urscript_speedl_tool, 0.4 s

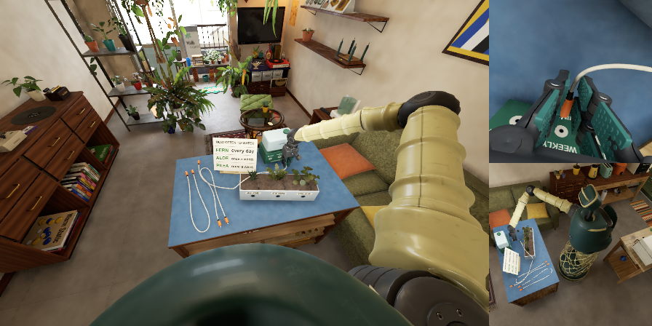R 266 782 712, -2 100 8, -97 0 -26, 14. Base. Head -11 48. Camera 851, 0 74 67, 100 0 0

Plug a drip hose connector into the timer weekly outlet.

speedl(in_tool([0.004, -0.002, 0.021, 0.00, 0.00, 0.00]), a=5)
rq_move(254)
set_base([0.000, 0.000, 0.000])
set_head([0.00, 0.00])
